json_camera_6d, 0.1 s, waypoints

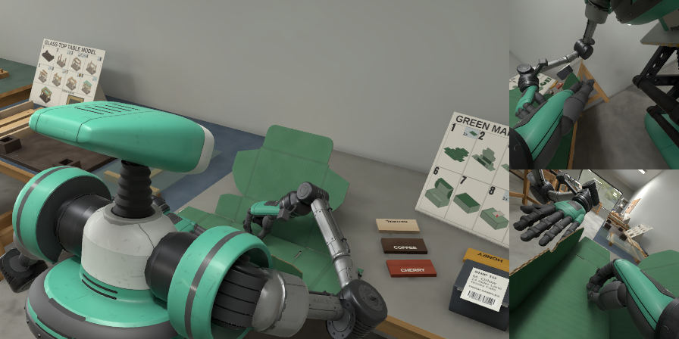R -2 183 1354, -26 84 48, -81 -46 36, 1, tips 13 40 124, 24 56 126, 6 56 126, -10 40 66, -22 39 60. L -170 237 1281, 24 94 25, -82 6 57, 30, tips 55 -104 74, 27 -143 97, 5 -154 102, -17 -145 97, -39 -123 86. Base. Camera 1629, -2 -88 -48
{"right": {"position": [-0.002, 0.183, 1.354], "rotation": [-0.521, 0.296, -0.801, -0.813, -0.457, 0.360], "gripper": 0.001, "thumb": [0.013, 0.040, 0.124], "index": [0.024, 0.056, 0.126], "middle": [0.006, 0.056, 0.126], "ring": [-0.010, 0.040, 0.066], "little": [-0.022, 0.039, 0.060]}, "left": {"position": [-0.170, 0.237, 1.281], "rotation": [-0.519, 0.339, -0.784, -0.820, 0.061, 0.569], "gripper": 0.030, "thumb": [0.055, -0.104, 0.074], "index": [0.027, -0.143, 0.097], "middle": [0.005, -0.154, 0.102], "ring": [-0.017, -0.145, 0.097], "little": [-0.039, -0.123, 0.086]}, "base": [0.000, 0.000, 0.000]}

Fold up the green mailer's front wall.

{"right": {"position": [-0.003, 0.190, 1.358], "rotation": [-0.535, 0.288, -0.794, -0.804, -0.462, 0.374], "gripper": 0.013, "thumb": [0.013, 0.029, 0.126], "index": [0.023, 0.056, 0.125], "middle": [0.006, 0.057, 0.126], "ring": [-0.010, 0.040, 0.065], "little": [-0.022, 0.039, 0.060]}, "left": {"position": [-0.148, 0.227, 1.315], "rotation": [-0.471, 0.302, -0.829, -0.860, 0.052, 0.507], "gripper": 0.031, "thumb": [0.055, -0.104, 0.075], "index": [0.027, -0.143, 0.097], "middle": [0.005, -0.155, 0.101], "ring": [-0.017, -0.145, 0.097], "little": [-0.040, -0.123, 0.084]}, "base": [0.000, 0.000, 0.000]}
